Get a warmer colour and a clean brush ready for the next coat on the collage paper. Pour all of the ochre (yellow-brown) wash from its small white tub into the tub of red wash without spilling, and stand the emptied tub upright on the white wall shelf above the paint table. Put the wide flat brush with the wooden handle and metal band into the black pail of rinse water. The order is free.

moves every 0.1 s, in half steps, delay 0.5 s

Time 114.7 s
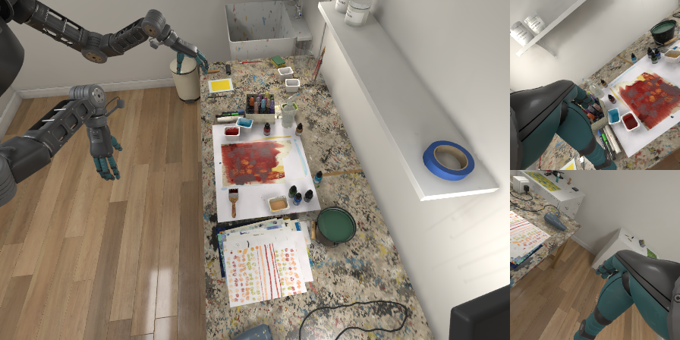C556 R385687382501600502516501401096t515488623i521606624m504606625r487607622e362619322 L434682501500600499400500495096t515512623i521394624m504394625r487393622e329669522

hold
R500504500 L500504500
R500516500e500516500 L500516500e500516500
R500534500e500534500 L500534500e500534500
R498548500e500546500 L498548500e500546500
R500556500e500550502 L500556500e496548499
R500550500e500546502 L500552500e498546500
R500546500e500544500 L500546500e498544500
R500540500e500542500 L500540500e500542500
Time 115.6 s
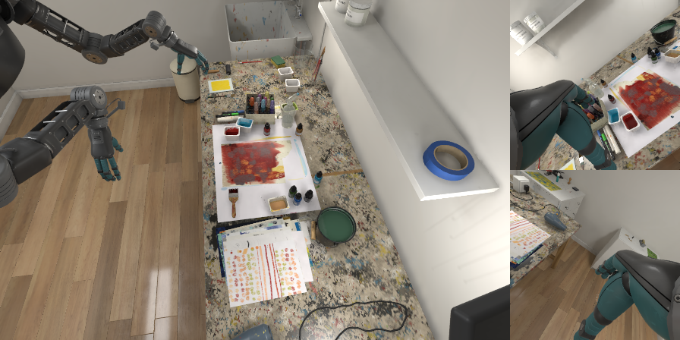C556 R386690382501600502516501401096t515488623i521606624m504606625r487607622e362622322 L434686501500600499400500495096t515512623i521394624m504394625r487393622e329672522

R500540500e500542500 L500540500e500542500
R500542500e500542500 L500542500e500542500
R500542500e500542500 L500542500e500542500
R500532500e500538500 L500532500e504540501
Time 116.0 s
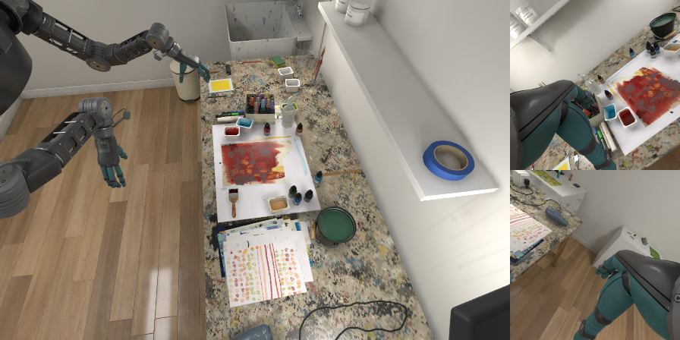C556 R385701382501600502516501401096t515488623i521606624m504606625r487607622e362632322 L434696500500600499400500495096t515512623i521394624m504394625r487393622e328682522

R500516500e500526498 L500516500e506528501
hold
hold
hold
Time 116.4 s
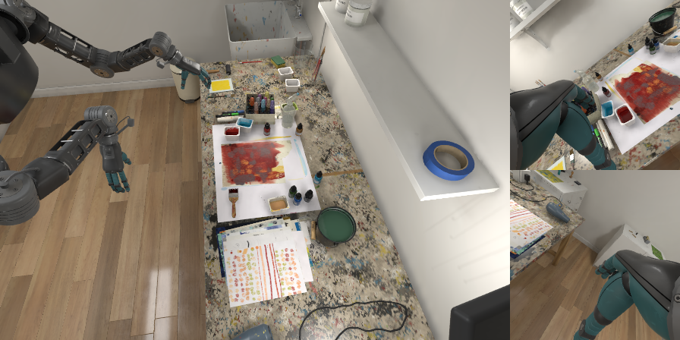C556 R386710382501600502516501401096t515488623i521606624m504606625r487607622e362640322 L434705500500600499400500495096t515512623i521394624m504394625r487393622e328691522

hold
hold
B503500500
B510500499
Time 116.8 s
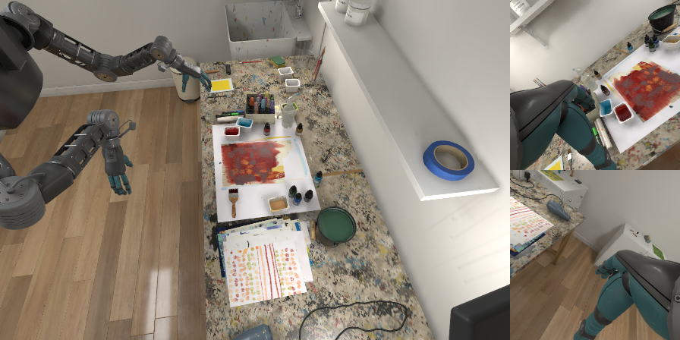C556 R386711382501600502516501401096t515488623i521606624m504606625r487607622e362644322 L434707500501600499400500495096t515512623i521394624m504394625r487393622e329694522

L502500500 B520500497
B530500496
B539500496
B546500495
B553501494
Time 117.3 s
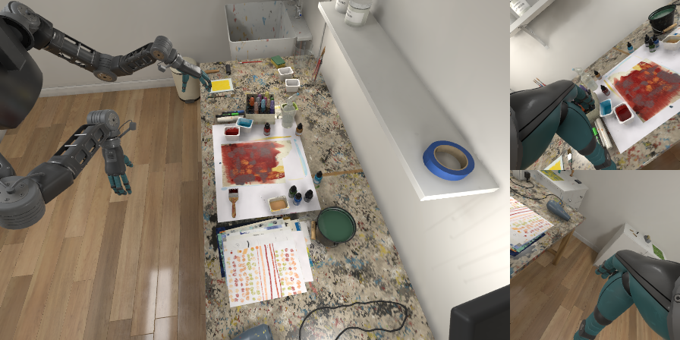C556 R386712382501600502516501401096t515488623i521606624m504606625r487607622e363644322 L434707501500600499400500495096t515512623i521394624m504394625r487393622e331694522

B559501493
R501500502 B565501492
B568501492
B571502491
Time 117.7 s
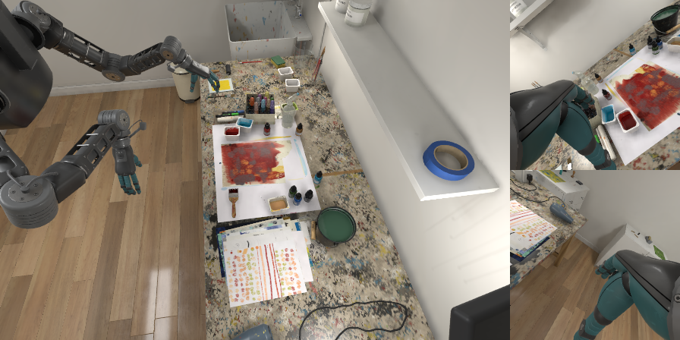C556 R398712383501600502515501401096t515488623i521606624m504606625r487607622e376644323 L448707501500600499400500496096t515512623i521394624m504394625r487393622e346694523

B573503491
B574503491
B572503492
B570504492
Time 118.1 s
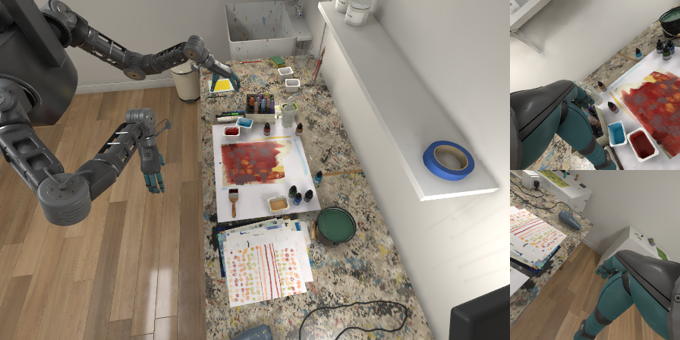C556 R422712384501600501513501401096t515488623i521606624m504606625r487607622e400644325 L474707501500600499400500498096t515512623i521394624m504394625r487393622e374694526

B567505492
B563504492
B558504493
B551504494
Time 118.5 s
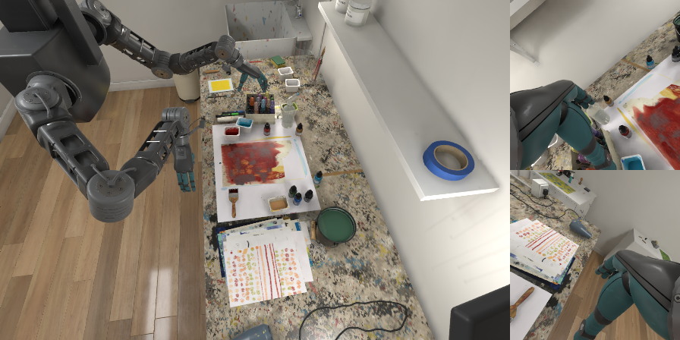C556 R451712386501600502510501401096t515488623i521606624m504606625r487607622e427644327 L506707501501600499400501501096t515512623i521394624m504394625r487393622e406694529

B544504495
B536503496
B527502497
B518502498
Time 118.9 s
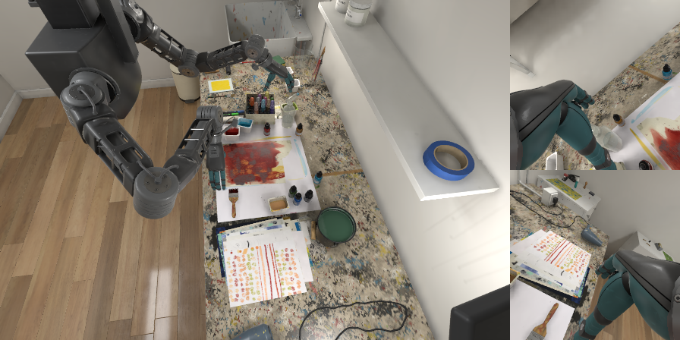C556 R477711387501600502508501400096t515488623i521606624m504606625r487607622e450644329 L534707501501600499400501503096t515512623i521394624m504394625r487393622e435694531

B509501499
hold
hold
hold
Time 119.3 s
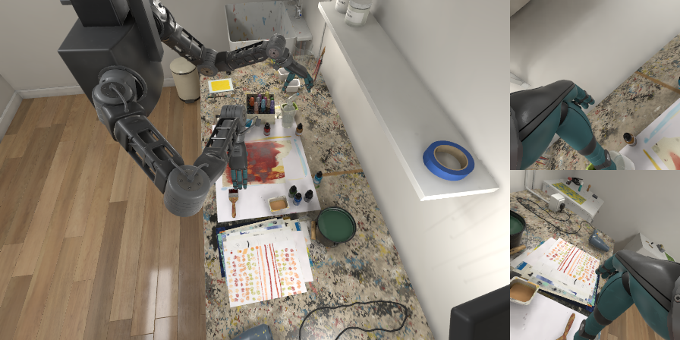C556 R493711388501600502507501400096t515488623i521606624m504606625r487607622e465644330 L552707501500600499400500505096t515512623i521394624m504394625r487393622e451694533

hold
hold
hold
hold
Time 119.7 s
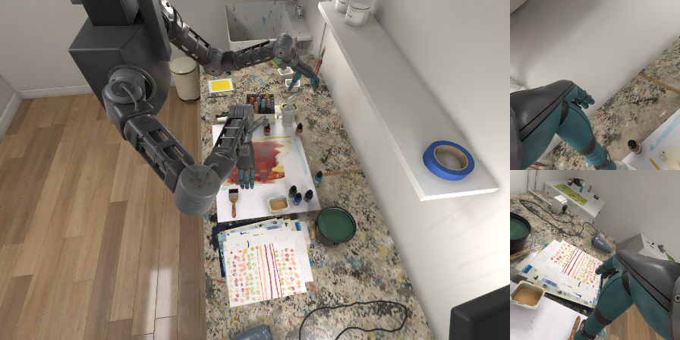C556 R496711388501600501506501400096t515488623i521606624m504606625r487607622e467644330 L556707501500600499400500505096t515512623i521394624m504394625r487393622e454694533

hold
Ri499500500m500490500r500497501
Ri497500500m500466493r500476499
Ri495500500m501445471r501442481
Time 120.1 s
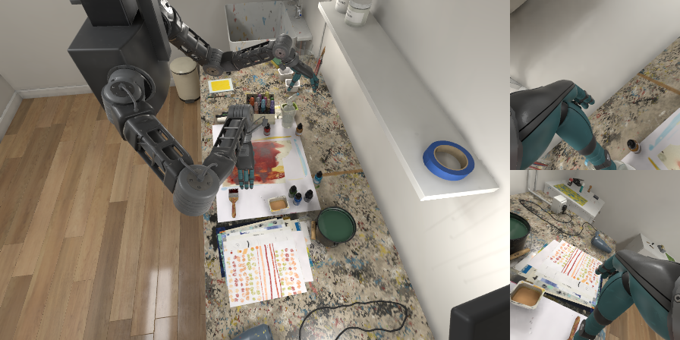C556 R496712388501600501506501400096t515488623i521606624m504606625r487607622e467644330 L556707501500600499400500505096t515512623i521394624m504394625r487393622e453694533

Ri495500500m502452457r502441455
Rm501475462r503464450
Rm501493481
Rm501498493r501500486
Rm501500495
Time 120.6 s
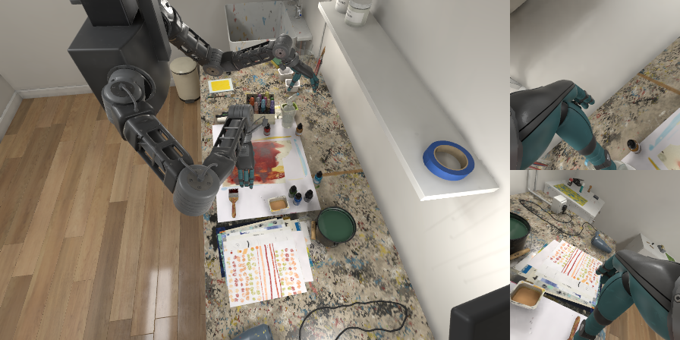C556 R496712388501600501506501400084t515488623i518605624m505569616r487576619e467644330 L556707501500600499400500505096t515512623i521394624m504394625r487393622e454694533

Rm500500496r500500497
hold
R500500502500502500500t500507502i500488502
R504502509502510500500t500512501i500483498e511494507
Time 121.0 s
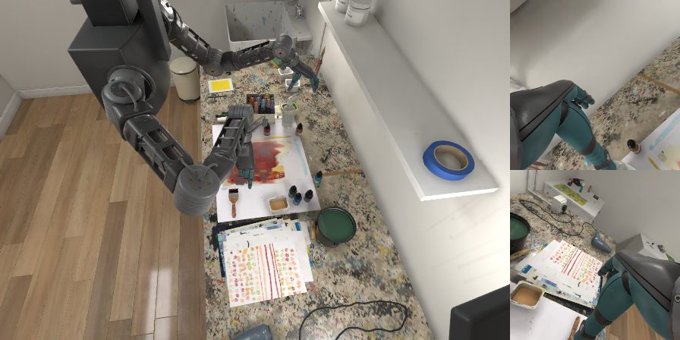C556 R496712388501600501506501400072t515488623i515605624m506544578r490540569e467644330 L556707501500600499400500505096t515512623i521394624m504394625r487393622e454694533

R508504518506520499500t500511501i500485496e521486517
R513506532510534500500t500510498i500487485e531480526
R515510540512546501500t500509494i501488485e536478531
R518514547514556501500t500512487i501490489e540476540
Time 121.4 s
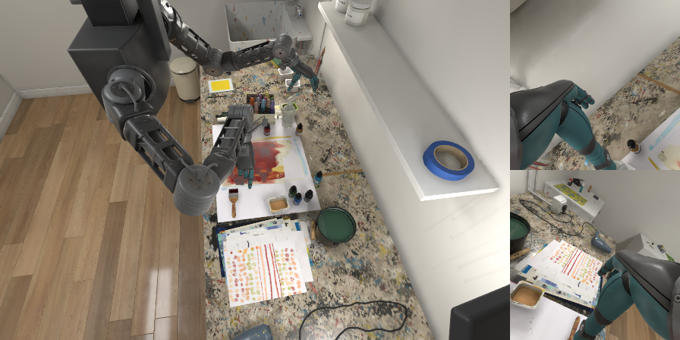C556 R496712388501600501506501400069t515489623i515602625m506544575r490540566e467644331 L556707501500600499400500505096t515512623i521394624m504394625r487393622e454694533

R519514550516562504500t500511484i501491496e533486536
R519514550517566506500t501511488i501496499e522502528
R518518547519568508500t501509495i500499500
R515518542518568510500t500504500i501495499m500500499r500500499
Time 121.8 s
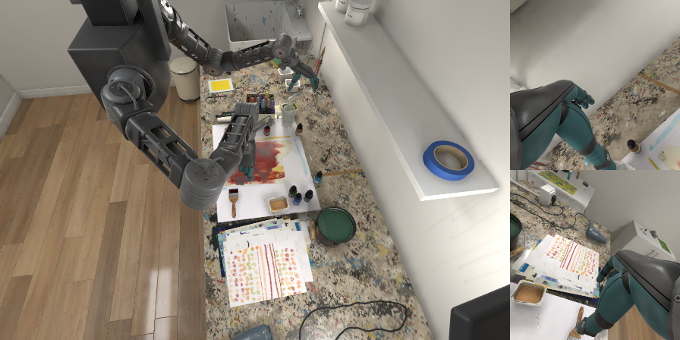C556 R498713394502600507484507402042t515505623i515579611m506544574r490540566e473640336 L556707501500600499400500505096t515512623i521394624m504394625r487393622e454694533

R514518538520566513500t500503499i500498500m500500499r500501500
R513520534520566513500t500502499m501500500
R509522531517566514500t500501498i500498499m501500500
R508522527517564516500t501506498i501493498m500500497r500500497
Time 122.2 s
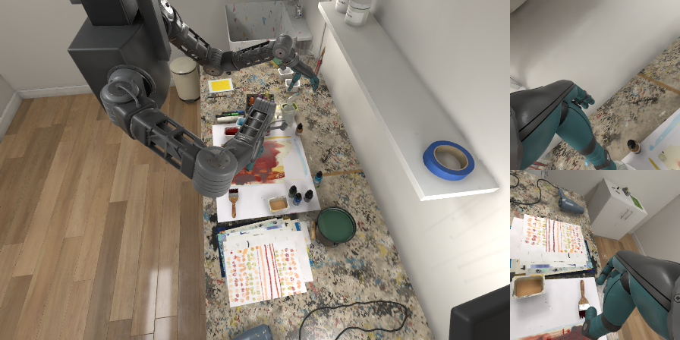C556 R502716405504598517441516421024t516519607i517572607m506544574r490540566e478640342 L556707501500600499400500505096t515512623i521394624m504394625r487393622e454694533

R507522524516564518500t501501500i500501500m499500500r500499500
R506524520518564521500
R503526515517564522500t500498501m500500502r500500502
R500526510515564524500
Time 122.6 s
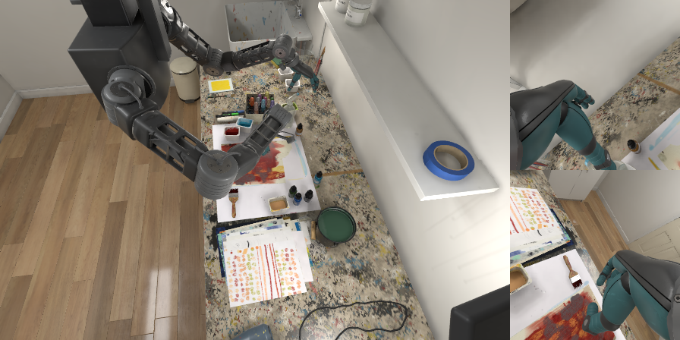C556 R505720413506596527410516460019t516522606i517569607m507544574r490541566e477646342 L556707501500600499400500505096t515512623i521394624m504394625r487393622e454694533

R498526508515564524500
R497526503515562526500
R494528499515562526500
R493528496514562528500
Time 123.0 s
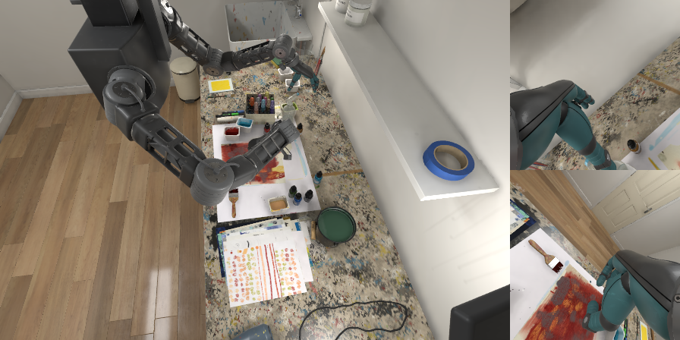C556 R506725418506594535400504506018t517524606i517570607m506544574r490540566e473652340 L556707501500600499400500505096t515512623i521394624m504394625r487393622e454694533

R489530493514562530500
R490530489514562530500
R487532487511560531500
R484532480511560533500
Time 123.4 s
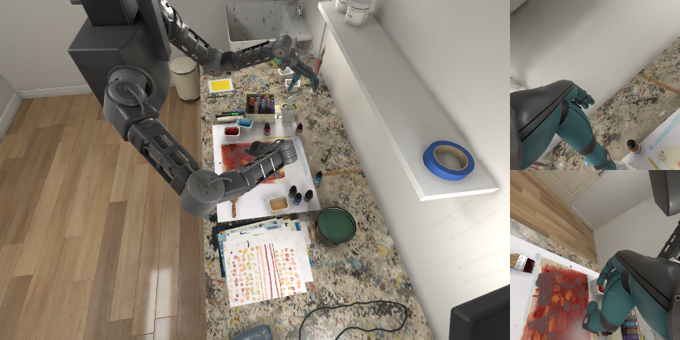C556 R506730419506591541414484549018t517523606i517570607m506544574r490540566e465657334 L556707501500600499400500505096t515512623i521394624m504394625r487393622e454694533

R483532478511560533500
R482534473511560533500
R480534471510558535500
R479536466508558535500
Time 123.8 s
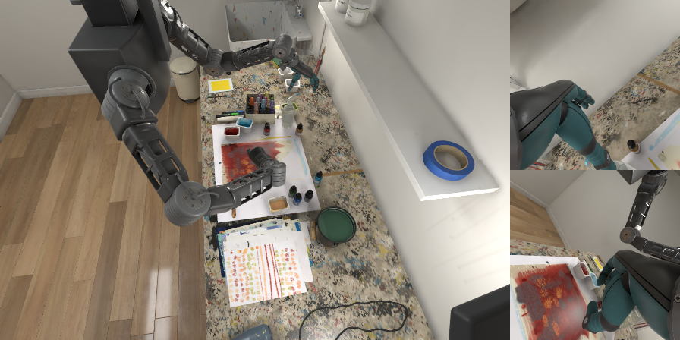C556 R503737417505589546449463578018t517523606i517570607m506544574r490540566e455661328 L556707501500600499400500505096t515512623i521394624m504394625r487393622e454694533

R476536462506558536500
R473536459506558536500
R473536457506558538500
R470538452506558538500
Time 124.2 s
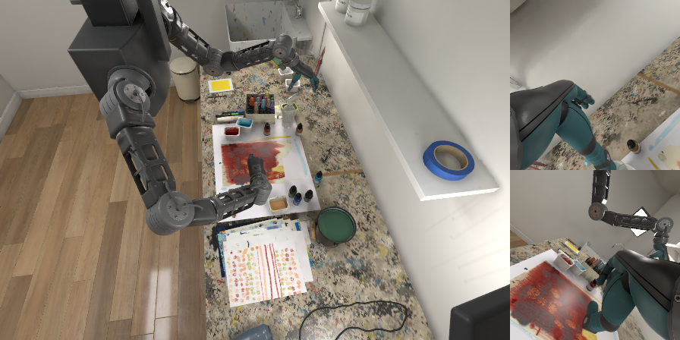C556 R499743412504586550497450587018t517523606i517570607m506544574r490540566e444663323 L556707501500600499400500505096t515512623i521394624m504394625r487393622e454694533

R469540448506558538500
R466540443503558540500
R465540440501556539500
R465540437501556539500
